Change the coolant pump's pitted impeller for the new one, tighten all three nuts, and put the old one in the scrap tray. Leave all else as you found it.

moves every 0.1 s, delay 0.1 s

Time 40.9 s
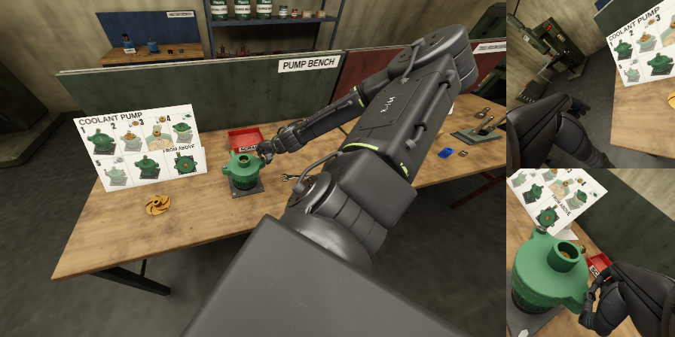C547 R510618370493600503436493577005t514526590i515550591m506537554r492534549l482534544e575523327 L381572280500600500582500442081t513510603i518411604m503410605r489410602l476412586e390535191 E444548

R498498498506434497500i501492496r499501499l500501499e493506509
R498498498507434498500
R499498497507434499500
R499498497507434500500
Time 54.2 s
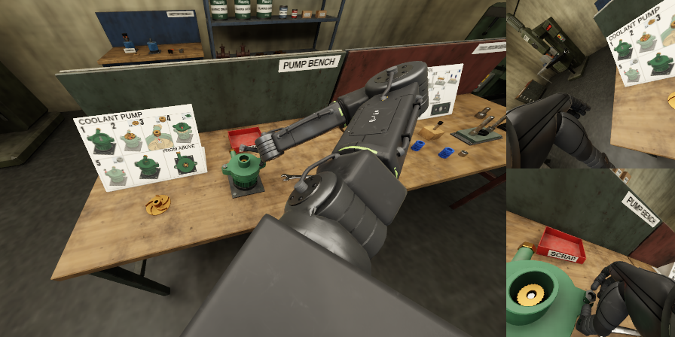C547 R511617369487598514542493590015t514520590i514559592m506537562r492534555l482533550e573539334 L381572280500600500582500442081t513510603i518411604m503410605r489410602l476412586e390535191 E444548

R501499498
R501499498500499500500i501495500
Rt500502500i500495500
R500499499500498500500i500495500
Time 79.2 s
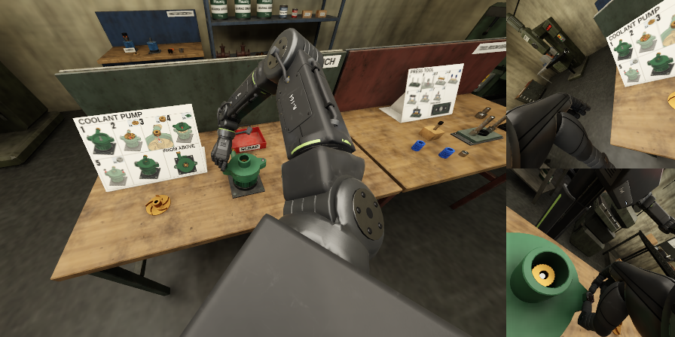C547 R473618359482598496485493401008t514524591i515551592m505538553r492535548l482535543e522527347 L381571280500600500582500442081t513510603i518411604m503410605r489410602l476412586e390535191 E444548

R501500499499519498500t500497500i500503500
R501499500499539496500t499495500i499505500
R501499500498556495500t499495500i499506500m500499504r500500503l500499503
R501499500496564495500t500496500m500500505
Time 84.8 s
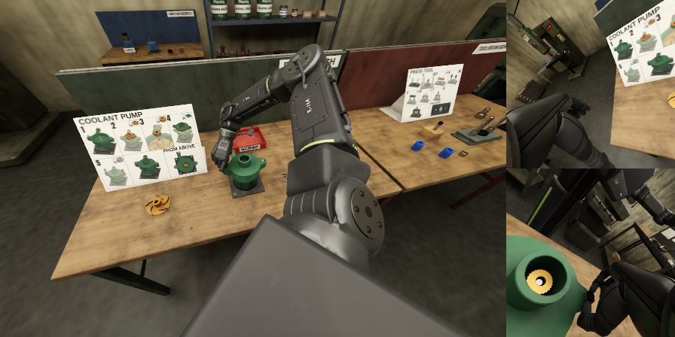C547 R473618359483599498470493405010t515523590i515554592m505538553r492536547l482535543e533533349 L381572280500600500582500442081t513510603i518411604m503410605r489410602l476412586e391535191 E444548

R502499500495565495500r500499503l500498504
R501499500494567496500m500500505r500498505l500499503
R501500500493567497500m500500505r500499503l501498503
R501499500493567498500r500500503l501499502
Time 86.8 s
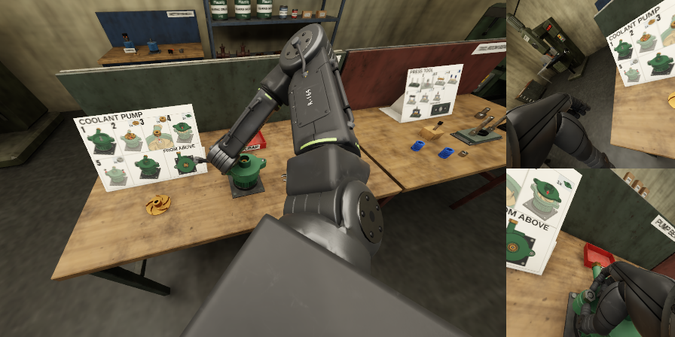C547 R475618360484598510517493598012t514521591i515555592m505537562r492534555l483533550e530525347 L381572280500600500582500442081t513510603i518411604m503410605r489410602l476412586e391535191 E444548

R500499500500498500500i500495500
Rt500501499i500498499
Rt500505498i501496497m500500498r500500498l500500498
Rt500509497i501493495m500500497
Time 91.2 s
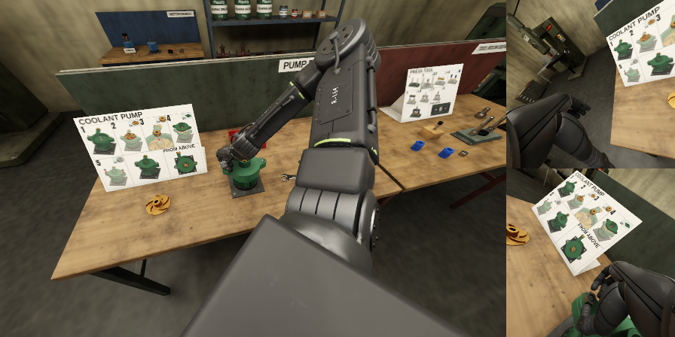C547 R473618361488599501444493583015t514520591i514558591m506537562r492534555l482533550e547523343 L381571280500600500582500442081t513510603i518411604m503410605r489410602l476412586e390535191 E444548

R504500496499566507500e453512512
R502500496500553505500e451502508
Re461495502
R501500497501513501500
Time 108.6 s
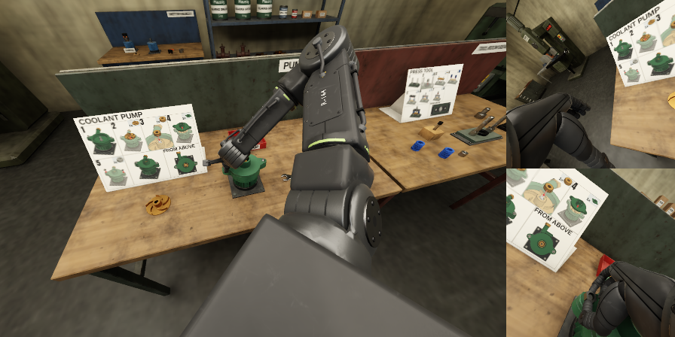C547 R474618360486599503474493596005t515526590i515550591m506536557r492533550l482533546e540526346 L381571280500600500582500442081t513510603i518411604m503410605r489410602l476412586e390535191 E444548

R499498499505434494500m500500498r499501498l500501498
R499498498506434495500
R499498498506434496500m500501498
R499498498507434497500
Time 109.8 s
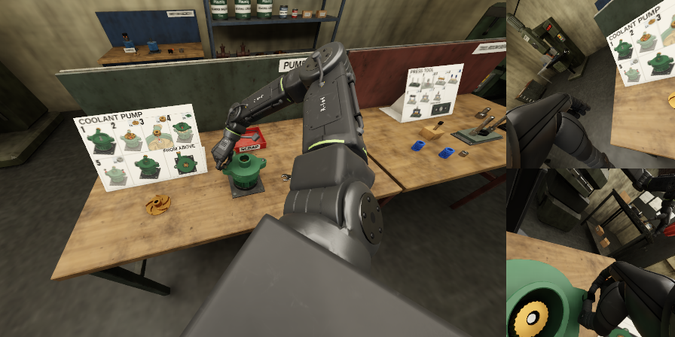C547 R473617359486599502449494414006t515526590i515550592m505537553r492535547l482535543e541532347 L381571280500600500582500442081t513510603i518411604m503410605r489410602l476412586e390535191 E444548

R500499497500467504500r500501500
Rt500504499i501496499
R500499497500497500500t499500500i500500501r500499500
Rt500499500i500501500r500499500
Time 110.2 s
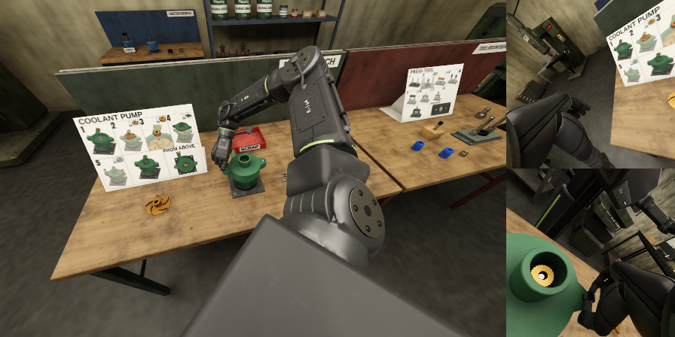C547 R473617359482598495486493401006t515525590i515550592m505537553r492535547l482535543e531534349 L381571280500600500582500442081t513510603i518411604m503410605r489410602l476412586e391535191 E444548

R500499498500502500500t500498499i500502499
R500499498500516499500t500498499i500502499
R500499499500536496500t499497500i499503500
R500498500498554495500t499495500i499506500m500499504r500500503l500500502
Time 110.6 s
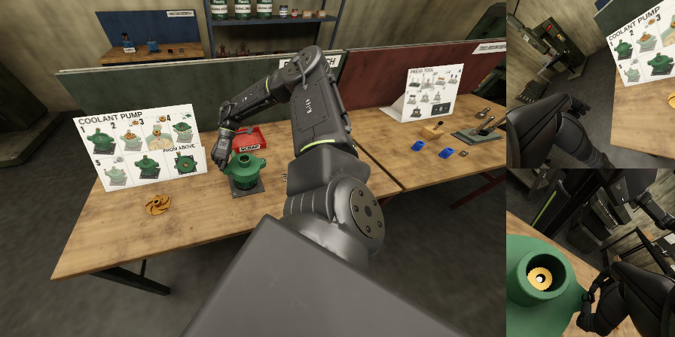C547 R473617359482598497476493403010t515523590i515552591m505537553r492535547l482535543e532534349 L381572280500600500582500442081t513510603i518411604m503410605r489410602l476412586e391535191 E444548

R501498500496563495500t499496501m500499506r500499503l500499503
R501499500495566496500t500499501m500499507r500499506l501498505
R501499499494567496500t500501500m500500505l500499503
R501499499493567498500t500502500m500500504
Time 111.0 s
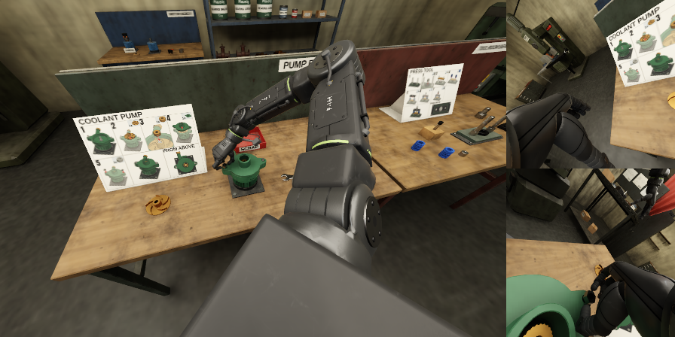C547 R473617360490599503418493443016t514519591i514558591m505536559r492533552l482533546e545531346 L381571280500600500582500442081t513510603i518411604m503410605r489410602l476412586e390535191 E444548

R501498499493567499500r500500502l500500501
R503498499493566500500l500500501
R504499499493566501500
R504500499493566503500r500500501l500500501
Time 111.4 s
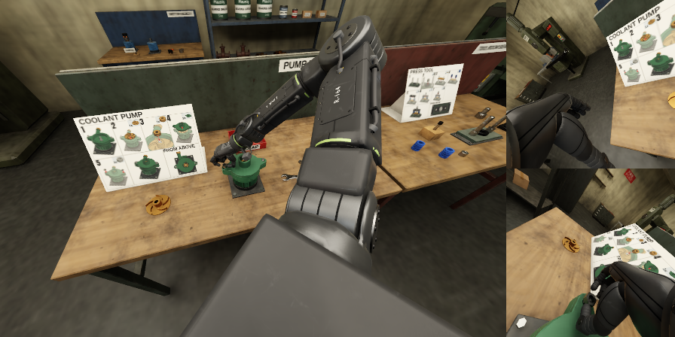C547 R473617360492600500404493528014t514520591i514558591m505536562r492533555l482533548e547520342 L381571280500600500582500442081t513510603i518411604m503410605r489410602l476412586e390535191 E444548

R504500499494567504500l500500501
R504500499495567504500e485509508
R504500497496566505500l501499501e479515512
R504500496497566505500e468517513
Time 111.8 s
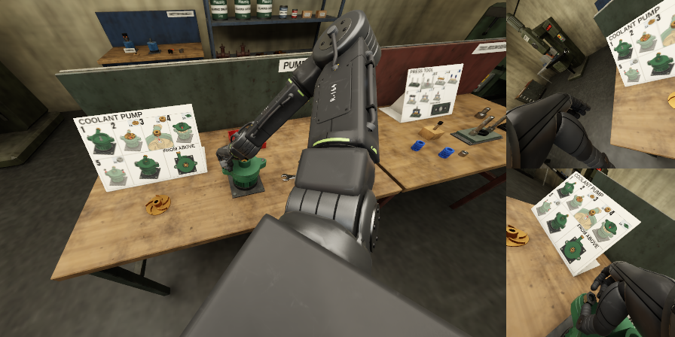C547 R473617360488599501444493583014t514521590i514558591m505536562r492533555l482533549e545520343 L381571280500600500582500442081t513510603i518411604m503410605r489410602l476412586e390535191 E444548

R503500496499566506500e456515513
R502500496500552505500
R500500496501531503500
R500500497500512501500t500505500i500495500
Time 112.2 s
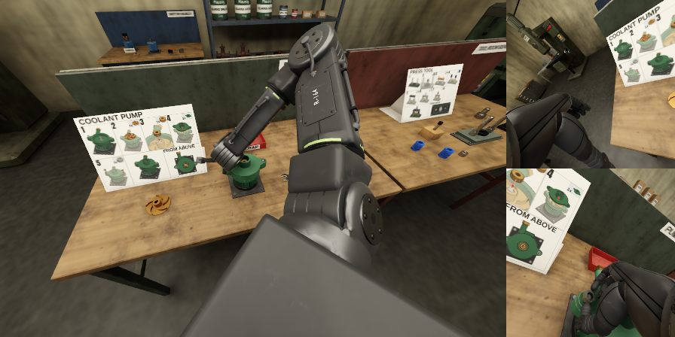C547 R475617360484598509511493599014t514521590i514558591m505536562r492533555l482532550e534525347 L381572280500600500582500442081t513510603i518411604m503410605r489410602l476412586e391535191 E444548

R500499498500502500500
R500499499500498500500
Ri501495500
R500500499500498500500t500501500i500499500
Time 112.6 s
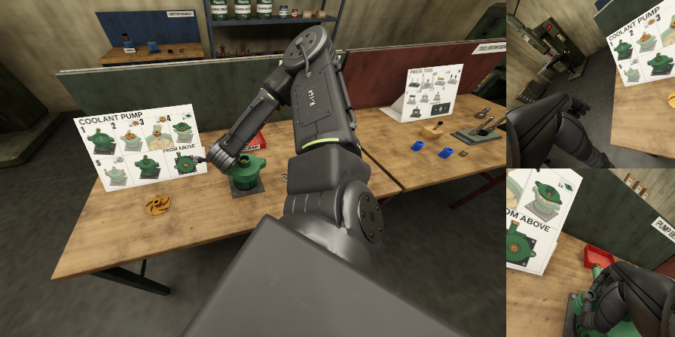C547 R474617360484598510516493599007t514525591i515554592m505536562r492533555l482532550e531526347 L381572280500600500582500442081t513510603i518411604m503410605r489410602l476412586e390535191 E444548

Rt500502500
Rt500500499i500497498
Rt501503498i501494497m500500498r500500498l500501499
Rt501506497i502491496m500500497l500500498
Rr500500497
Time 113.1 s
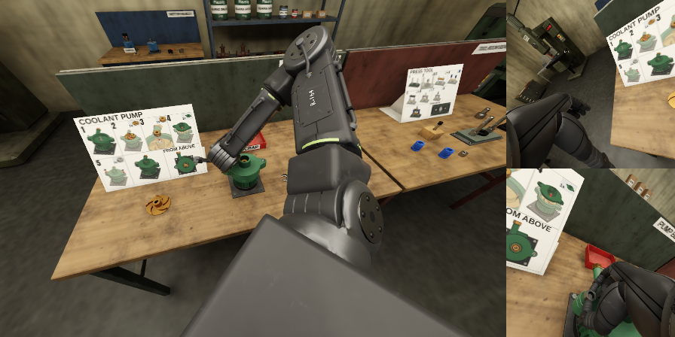C547 R474618360484598509514493599006t514526590i515552591m505536561r492533555l482533549e532526347 L381572280500600500582500442081t513510603i518411604m503410605r489410602l476412586e390535191 E444548

R500498499500495500500t501507497i502491496m500500497l501500498
R500498499500476498500m500500497r500500498l501501498
R500498500501456495500i501492497r500500498e534494493
R500498500502442494500m500500497r500500498l500500498e537489489
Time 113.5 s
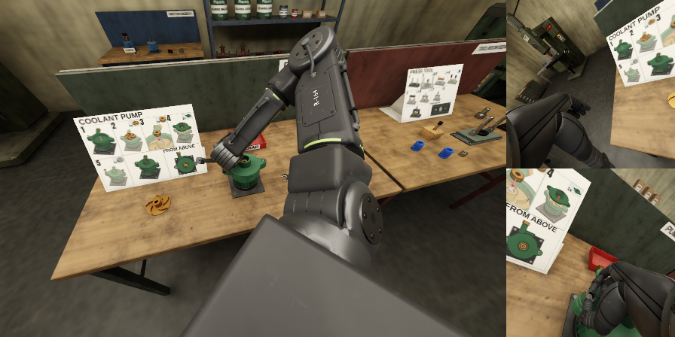C547 R474618360485599506492493599005t514526590i516551591m505536557r492533552l483533546e538526346 L381572280500600500582500442081t513510603i518411604m503410605r489410602l476412586e391535191 E444548

R499498500503436493500r500500498l500500498
R499499499504434494500e520484488
R498499499505434494500m500501498r500500498l500501498
R498499498506434495500
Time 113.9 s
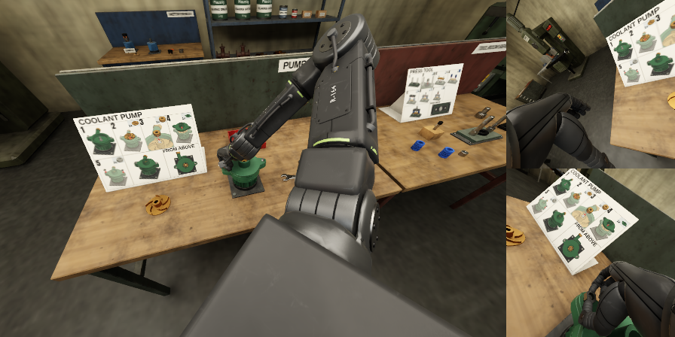C547 R473617360489599500432492573005t514526590i515550591m505536555r492533550l482533544e545522343 L381571280500600500582500442081t513510603i518411604m503410605r489410602l476412586e390535191 E444548

R498499498507434496500
R499499498507434498500m500501499r500501499l500501499
R499499497507434500500
R499499497507434501500
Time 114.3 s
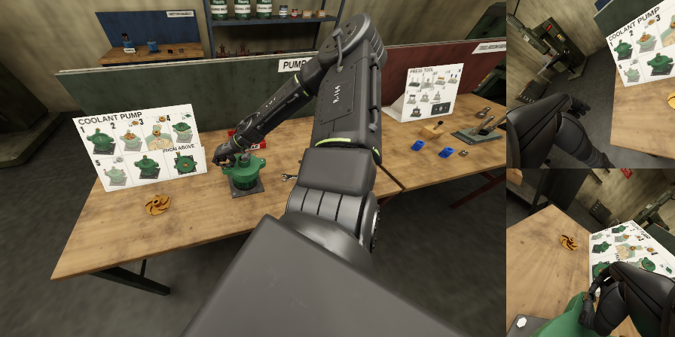C547 R473617360493600502400493503006t515526590i515550591m505538553r492534548l482535543e547521342 L381571280500600500582500442081t513510603i518411604m503410605r489410602l476412586e390535191 E444548

R499499497507435502500
R499499497506435503500r499501499
R500499496505435505500
R500499496503434506500
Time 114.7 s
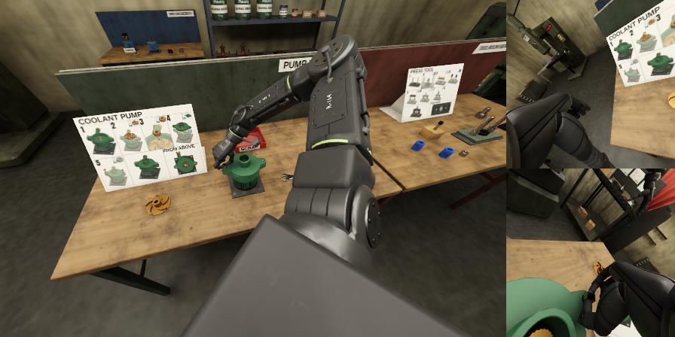C547 R473617360489599503427494432006t515525590i516550591m505538553r492535547l482535543e545529346 L381571280500600500582500442081t513510603i518411604m503410605r489410602l476412586e390535191 E444548

R500499496502439506500
R499499496501457505500
R499499497500477503500t501506498i501495498r500501500
R500499497500492501500t500502499i500499499
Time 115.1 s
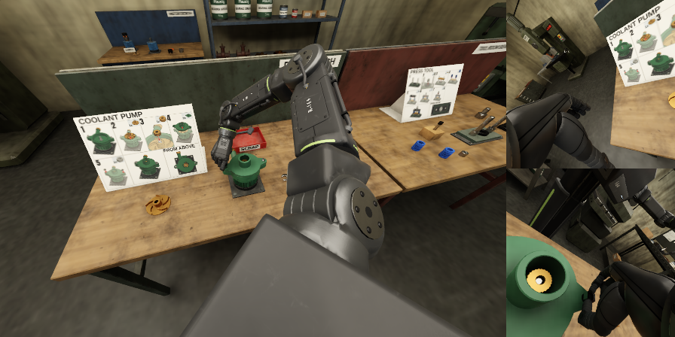C548 R473617359482598496484493402006t515526590i516550591m505538553r491535547l482535543e532534349 L381571280500600500582500442081t513510603i518411604m503410605r489410602l476412586e391535191 E444548

R500499498500499500500t500499500i500501500r500499500
R500499498500502500500t500498500i500501500r500499500
R499499498500508499500i500502500
R500499499500526497500t499497500i499502500
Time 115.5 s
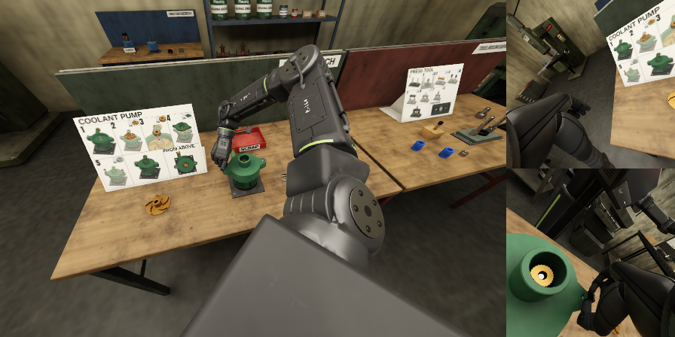C547 R473617359482598496485493401009t515524590i516552592m505538553r492534547l482535543e531534349 L381571280500600500582500442081t513510603i518411604m503410605r489410602l476412586e390535191 E444548

R500499499499545495500t499495501i499506500m500499502r500500501l500500501
R501499499497559495500t499495500m500499505r500501504l500499503
R501498499495565495500t499499500r500499504l500498505
R501498500494567496500m500500505l500499503
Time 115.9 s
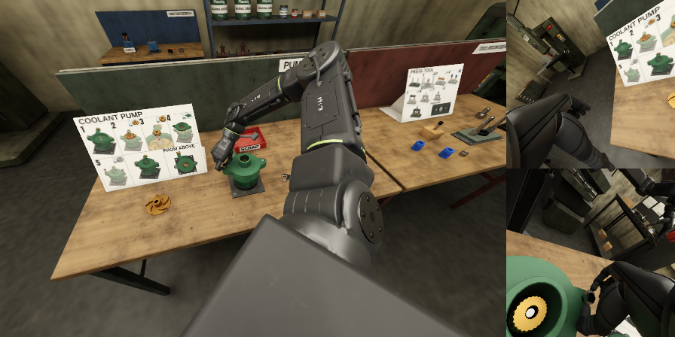C547 R473617359487599502438494422016t514519590i515557592m505537556r492535550l482534545e540532348 L381571280500600500582500442081t513510603i518411604m503410605r489410602l476412586e391535191 E444548

R501498499493567497500t500502500m500500505r500498503
R501498500493566499500l500500501
R502498500493566500500r500500502
R503499500493567501500l500500501
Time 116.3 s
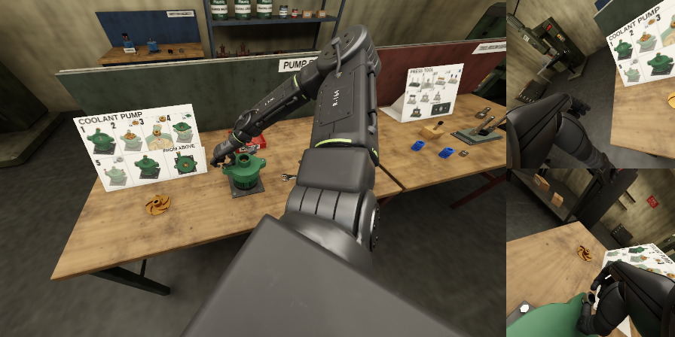C547 R472617360492600502401493489014t514520590i515558592m505537562r492533553l482533547e548525344 L381571280500600500582500442081t513510603i518411604m503410605r489410602l476412586e390535191 E444548

R504500499493567501500r500500501l500500501
R505500498494567502500r500500501l500500501e485490500
R505500498495566503500e483500505
R504500497496566505500r500501501l501499502e480510510
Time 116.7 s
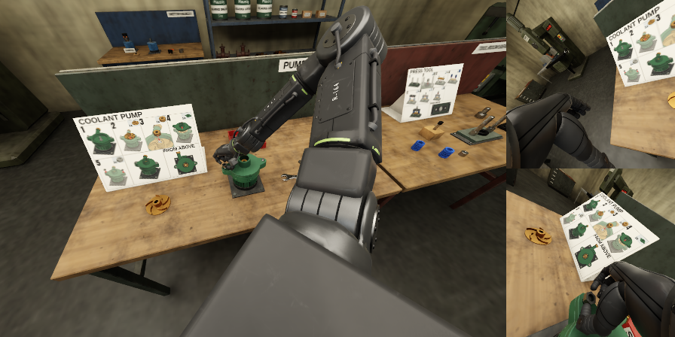C547 R473617360490600499423493563014t514521590i515558592m505537562r492533554l481533548e546519342 L381571280500600500582500442081t513510603i518411604m503410605r489410602l476412586e390535191 E444548

R503500497497566506500r500501501e473516513
R503500496498566507500l501500501e462517513
R502500496499561506500e456514511
R501500495500542504500
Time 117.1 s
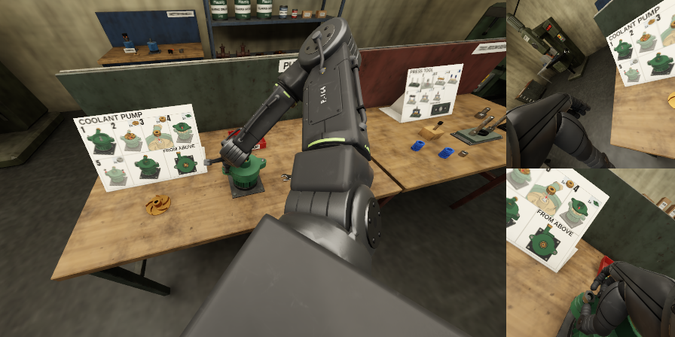C547 R474617360484599505490493599014t514521590i515558592m505537562r492534555l482533550e539523345 L381572280500600500582500442081t513510603i518411604m503410605r489410602l476412586e390535191 E444548

Rt500503500i500497500
R500500498500505501500t500505500i500495500
Ri500495500
R500499499500498500500i500495500
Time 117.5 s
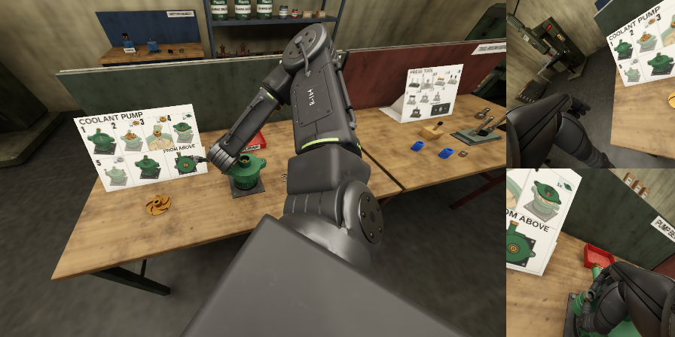C547 R475617360484598510516493598010t514524590i515555592m505537562r492534555l482533550e531525347 L381572280500600500582500442081t513510603i518411604m503410605r489410602l476412586e391535191 E444548

R500500499500498500500t500502500i500495500
Rt500497500i500499500
Rt501501499i501497498r500500499l500500499
R500499498t501505497i502494496m500500497r500500497l500500498
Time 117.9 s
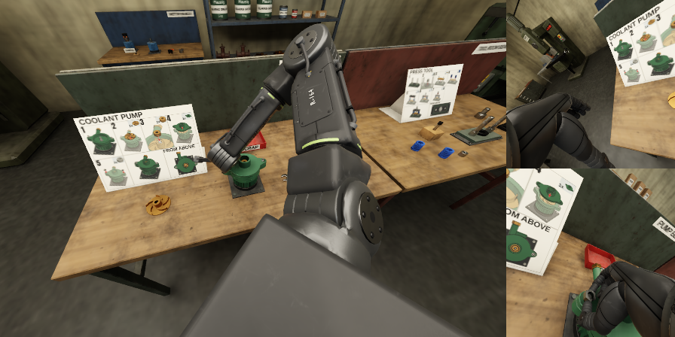C547 R474617360484598509515493599008t514524590i515553592m505537562r492534555l482533550e531525347 L381572280500600500582500442081t513510603i518411604m503410605r489410602l476412586e390535191 E444548

Rt501507497i502492496
Rt500504498i501494497l501500498
Rt500506498i500492496m500500497r500500498l501500498
R500498499501486498500i501491496r500500498
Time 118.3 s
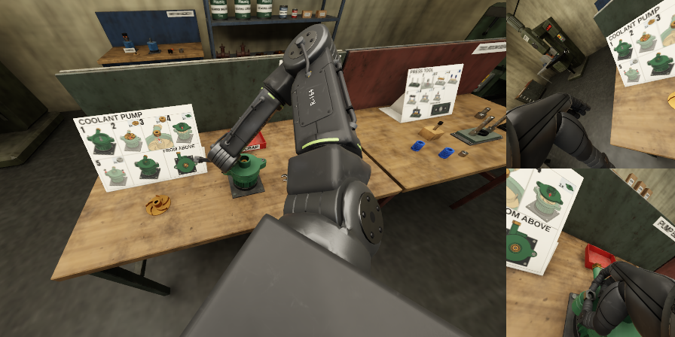C547 R474618360484598509515493599006t515526589i516552591m505537559r492534553l483533548e531525347 L381572280500600500582500442081t513510603i518411604m503410605r489410602l476412586e390535191 E444548

R499498500501465496500m500500497r500500498l500500498e526496495
R500498500501447494500m500500497r500500498l500500498e537491491
R499498500502438493500t501507497r500500498
R499498500504435494500m500500498r500500498l500500498e526485488
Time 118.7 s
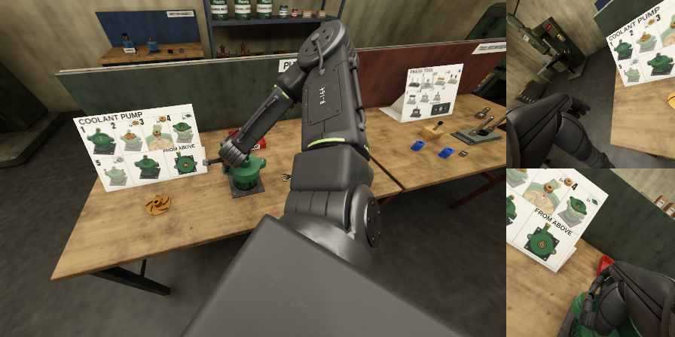C547 R474617360487599502465493593005t514526590i515551591m505537555r492533550l482533545e541523344 L381571280500600500582500442081t513510603i518411604m503410605r489410602l476412586e390535191 E444548

R499498499505434494500
R499498498506434495500
R499498498507434496500t502507497m500501499r500501499l500501499
R499499498507434497500
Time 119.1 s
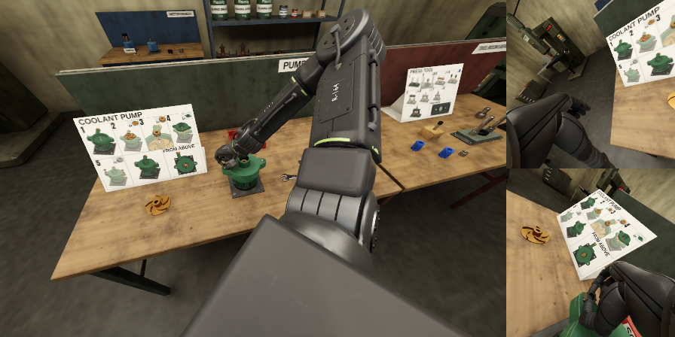C547 R473617360492600500409492541005t514526590i515550591m505537554r492534548l482533544e547520342 L381572280500600500582500442081t513510603i518411604m503410605r489410602l476412586e390535191 E444548

R499499498507434499500
R499499497507434500500
R499498497507434502500r499501499l500501500
R500498497507435503500
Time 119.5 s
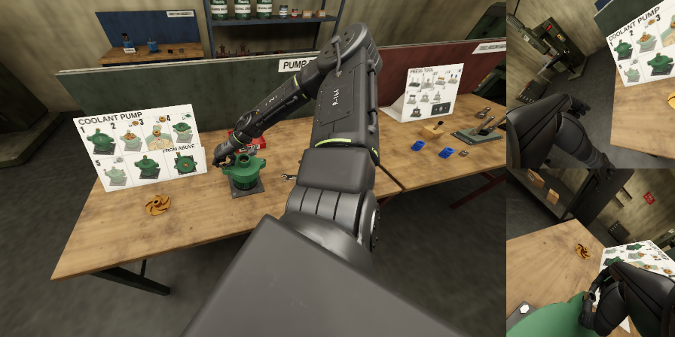C547 R473617360492600503404493474006t515526590i515550591m505538553r492534548l482534543e548524343 L381572280500600500582500442081t513510603i518411604m503410605r489410602l476412586e390535191 E444548

R500498497506435504500
R500498497505435505500
R500499497503435506500
R500499496501447506500
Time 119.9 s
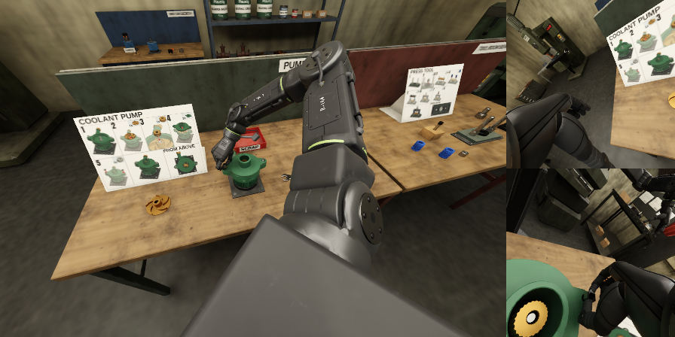C547 R473617359486599502449494414006t515526590i515550591m505538553r491535547l482535543e541532347 L381572280500600500582500442081t513510603i518411604m503410605r489410602l476412586e391535191 E444548

R500499496500467504500i501493496r500501500
Rt500503499i500497499
R501499498500497500500t499500500i500500501r500499500
Rt500499500i500501500r500499500
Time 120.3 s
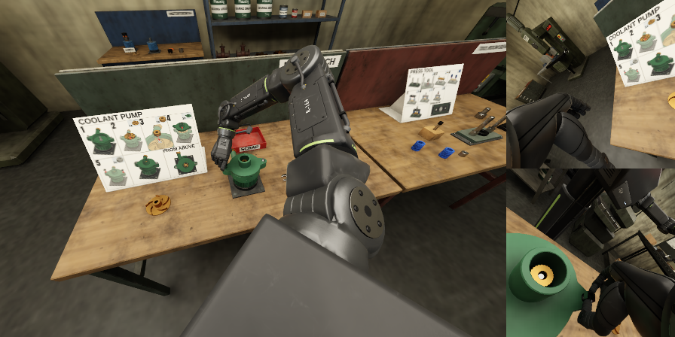C548 R473617359482598496486493401006t515525590i515551591m505538553r491536547l482535543e531534349 L381572280500600500582500442081t513510603i518411604m503410605r489410602l476412586e391535191 E444548

R500499498500503500500t500498500i500502500
R500499498500516499500t500498499i500502499
R500499499499536496500t500496500i500503500
R501499499498553495500t499495501i499506500m500499504r500500502l500500502
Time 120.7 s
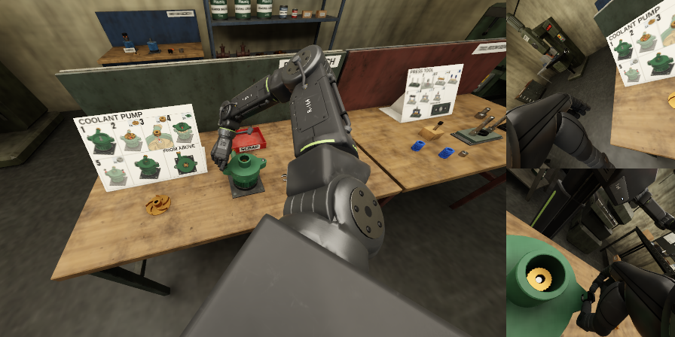C547 R473617359482598497476493403010t515523590i515553591m505538553r491535547l482535543e532534349 L381572280500600500582500442081t513510603i518411604m503410605r489410602l476412586e391535191 E444548

R501498499497563494500t499497501m500498506r500499505l500498504e538487490
R500498499495566496500t499500500m500499506r500500504l500499503
R500498500494567497500m500500505r500500502l501498504
R501499500493566498500m500500504r500500502l501499503
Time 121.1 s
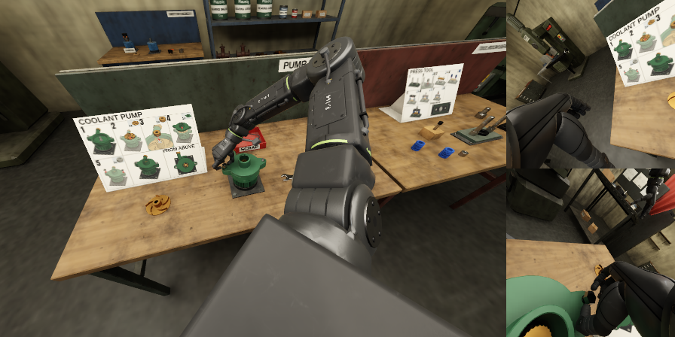C547 R472617360490599503413493452015t514520590i514558592m505536560r491534552l482534547e546528345 L381571280500600500582500442081t513510603i518411604m503410605r489410602l476412586e390535191 E444548

R502499500493566499500
R503499500493566500500
R504499500493567501500r500500502l500500501
R504499500493567502500
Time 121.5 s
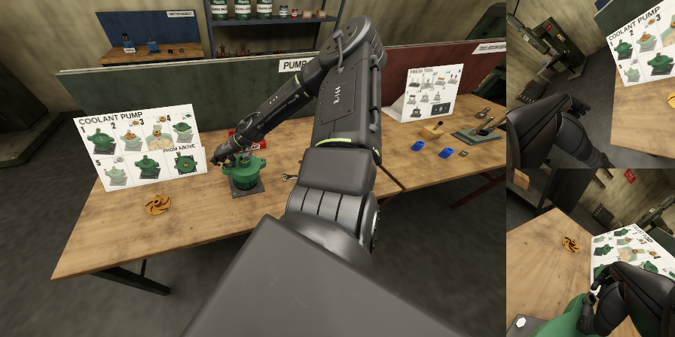C547 R473617360492600501402492518015t514520590i514559592m505536562r492534553l482533549e548522342 L381572280500600500582500442081t513510603i518411604m503410605r489410602l476412586e390535191 E444548

R504500499494567503500r500500502e489501504
R503500498495566504500e487511508
R503500496496566505500e481518512
R503500496498566506500e470518514
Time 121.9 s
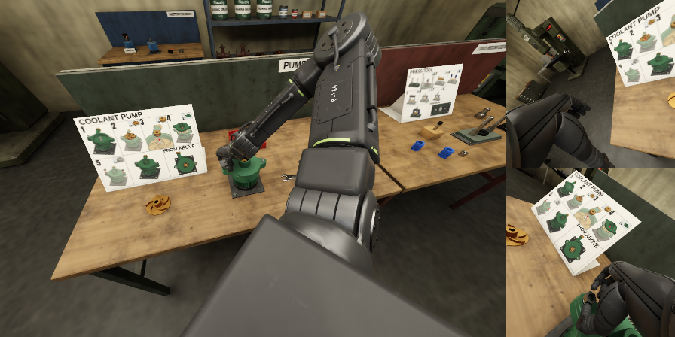C547 R473617361488599500444493583014t514520590i514559592m505536562r492534555l482533550e546521343 L381572280500600500582500442081t513510603i518411604m503410605r489410602l476412586e390535191 E444548

R503499496499566507500e457514513
R502500496500552506500
R500500496501530503500i500499500
Rt501505500i501495500
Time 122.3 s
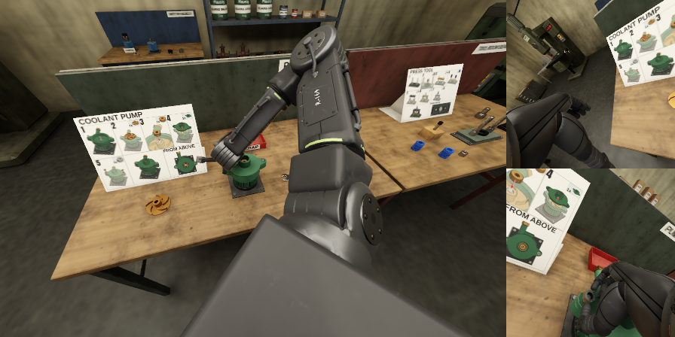C547 R475617360484598509511493599014t514521590i514559592m505536562r492534555l482533550e535526347 L381572280500600500582500442081t513510603i518411604m503410605r489410602l476412586e391535191 E444548

R500499499500502500500
R501499499500498500500t500504500i500495500
Rt500502500i500495500
R500499499500498500500i501495500
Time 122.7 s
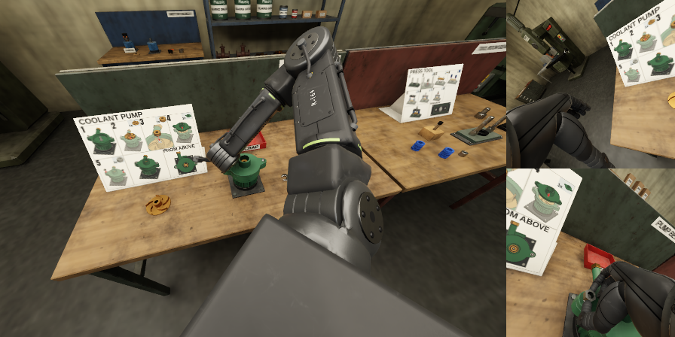C547 R474617360484598510515493599008t515525590i515553592m505536562r492534555l482533550e532526347 L381571280500600500582500442081t513510603i518411604m503410605r489410602l476412586e390535191 E444548

Rt499498500i500498499
Rt500502498i501496497m500500499r500500499l500500499
Rt500506497i501493496m500500497r500500497l501500498
hold
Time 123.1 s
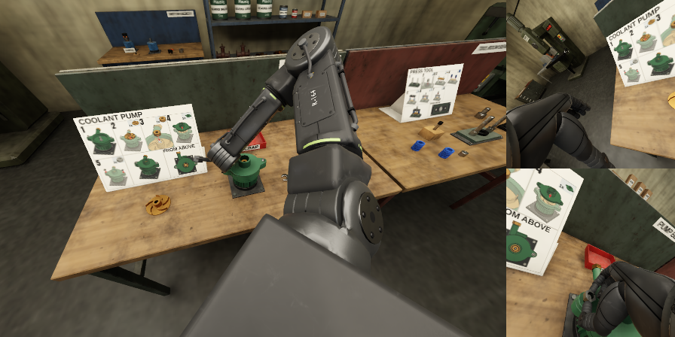C547 R474617360484598509514493599006t514525590i515551591m505536561r492534554l482533549e533526347 L381572280500600500582500442081t513510603i518411604m503410605r489410602l476412586e390535191 E444548

Rt501507498i502491497m500500497l501500498
Rm500500497r500500498l501500498
Ri502491496r500500498
R500499499500486499500t501507497m500500497r500500498l500500498
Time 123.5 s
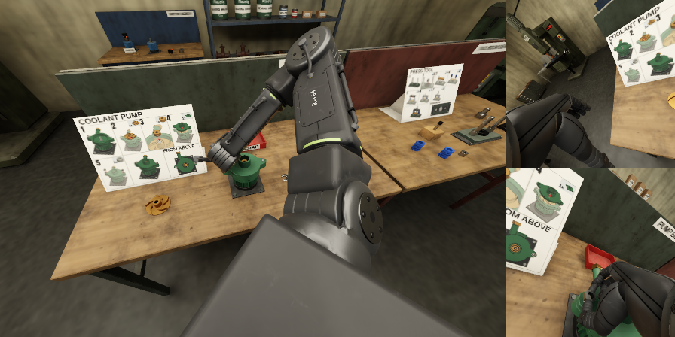C547 R474617360484598509514493599005t514526590i516551592m505536558r492534552l483533547e533526347 L381572280500600500582500442081t513510603i518411604m503410605r489410602l476412586e390535191 E444548

R499499499500466496500r500500498l500500498e530498496
R499499500501448494500e538494491
R499499500502438493500m500500498r500500498l500501498e535487488
R498498499504434494500e524483487
